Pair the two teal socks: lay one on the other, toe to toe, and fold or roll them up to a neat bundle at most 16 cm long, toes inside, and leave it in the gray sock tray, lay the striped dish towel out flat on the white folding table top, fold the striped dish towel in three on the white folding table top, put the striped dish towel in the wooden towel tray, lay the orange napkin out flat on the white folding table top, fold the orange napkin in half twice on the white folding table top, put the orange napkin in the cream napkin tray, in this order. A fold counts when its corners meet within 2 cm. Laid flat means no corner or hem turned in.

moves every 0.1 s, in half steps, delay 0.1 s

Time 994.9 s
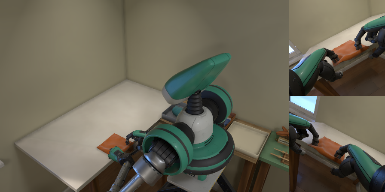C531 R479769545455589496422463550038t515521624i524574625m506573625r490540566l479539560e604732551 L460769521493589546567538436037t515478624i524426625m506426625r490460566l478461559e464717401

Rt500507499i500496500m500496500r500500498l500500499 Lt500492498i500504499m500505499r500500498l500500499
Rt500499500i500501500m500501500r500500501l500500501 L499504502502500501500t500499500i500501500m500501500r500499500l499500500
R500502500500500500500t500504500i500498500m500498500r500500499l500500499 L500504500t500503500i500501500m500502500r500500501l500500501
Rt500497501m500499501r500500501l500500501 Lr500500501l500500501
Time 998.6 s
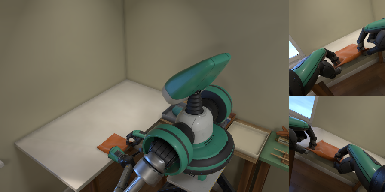C531 R476768547446584501427453550001t516542622i523559624m506558624r490541558l479540553e605735545 L458768523486584553566548442009t516464623i524440624m507439624r490460565l479461559e468721401

Rr499501498 Lt501487496i499507498m499506498l501500497
Rt501504499m500496499 Lr500500497
Rt500501500i500498499m500498499r499501499 Lt500493498r500500497l500500498
Rt500498501i500499500m500499500r500501500 Lt500495498i499503499l500500498
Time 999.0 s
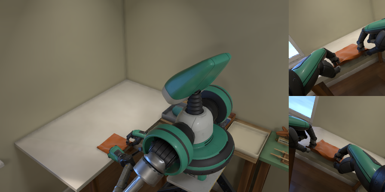C531 R476768547447585501427453550001t516542622i523558625m506557624r490542556l478541551e604735545 L458768523486584552566547442002t516459622i523443624m506441624r490460562l479461556e467721402

R497500501498498496500t500503499i499497499m500496499r500500501l500500501 L499500502497502498500t501492497i499505499m500506498r500500497l500500498
R495496504493496488500t501509497i499494498m500494498r500500501 L495498504491504492500t501491497m500507498r500499497l500499498
R494496506493496486500 L492498505489504488500l500499498
R495496504495496490500r500501499l500500499 L494498506489504491500i499505498r500499498l500499498
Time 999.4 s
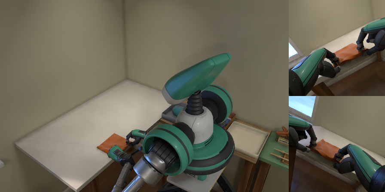C531 R476767547450587499424457550001t515541622i523557624m506556624r490542557l478541552e603734548 L458767523489586550566544439002t516459622i523443625m506441625r490460559l479460554e466719402

R498496503497498493500t501510496m499495498 Lt501490496i499505498m500507497r500499498l500499498
Ri499494498 L497500501
Lr499499499l500499499
Lr499499499
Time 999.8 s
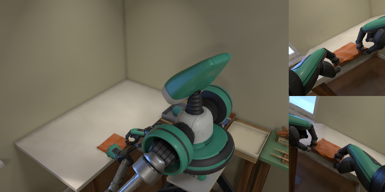C531 R475767547455589496421463549000t515541622i524557624m506556624r490543556l478541551e601732552 L457767524493589546567538436002t516459622i523444624m507441625r490459557l478459551e464718403

hold
Lr500499499
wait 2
R499488502 L499490502498500499500
R498474503 L499474502
R497458505e492486523 L498458503t500490497
